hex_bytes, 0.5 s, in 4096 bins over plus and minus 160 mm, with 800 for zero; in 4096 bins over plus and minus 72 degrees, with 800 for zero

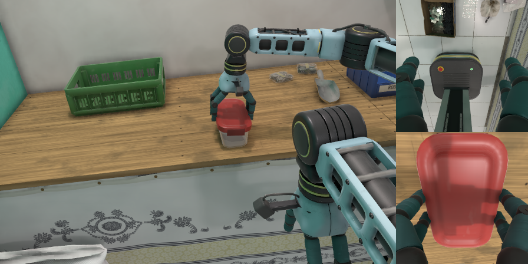R 55 504 911, -10 99 4, -99 -10 -9, 91, tips 19 -53 131, 19 54 132, -19 54 132, -19 -53 132. L 137 461 361, 0 100 0, -7 0 100, 112, tips 19 66 131, 19 -66 131, -19 -66 131, -19 66 131. Camera 581, -5 52 85, 100 9 0

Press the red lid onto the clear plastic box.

7FB81384685783280252D800800800800800800800800800800800800800800800800800800000800800800800800800800800800800800800
